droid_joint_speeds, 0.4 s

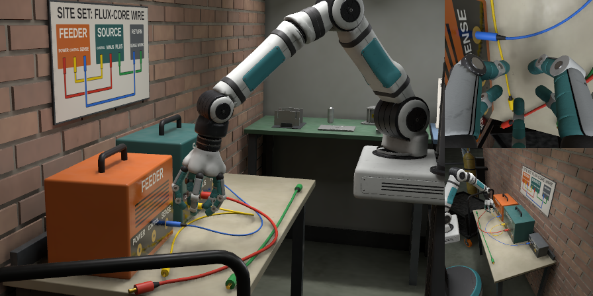R joints -40 31 98 -10 43 -87, 531 359 919, 18 0 -98, -68 72 -13, 52, tips 0 -34 147, 32 -11 147, 20 28 147, -20 27 146, -32 -10 147. Torso joints 647. Base. Camera 58 1760 1359, 27 -94 -20, -96 -28 1

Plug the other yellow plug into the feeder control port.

[-0.24, 0.47, -0.74, 0.03, 0.32, -0.68, 0.67, 0.000, 0.000, 0.000, 0.000, 0.000, 0.000, 0.000, 0.000, 0.000, 0.000, 0.000, 0.000, 0.000, 0.000, 0.000, 0.000, 0.000, 0.000, 0.000]
